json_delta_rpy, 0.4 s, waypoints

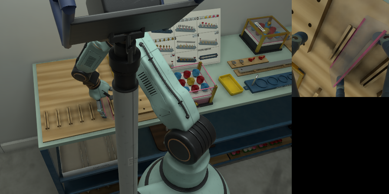R 410 154 51, 1 -38 -93, 2 93 -38, 125, tips 0 -71 146, 61 35 147, -61 35 147. Base. Camera -389 317 1030, 60 -26 -75, -32 -94 7

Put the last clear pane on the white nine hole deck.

{"arm": {"position": {"x": 0.6, "y": -1.1, "z": 1.5}, "grip": 0.81, "thumb": {"thumb_x": 0.0, "thumb_y": 5.4, "thumb_z": 0.2}, "index": {"index_x": -5.9, "index_y": -3.0, "index_z": 0.2}, "middle": {"middle_x": 6.4, "middle_y": -3.0, "middle_z": 0.1}}, "base": {"forward": 0.0, "left": 0.4, "turn_left": 0.0}}
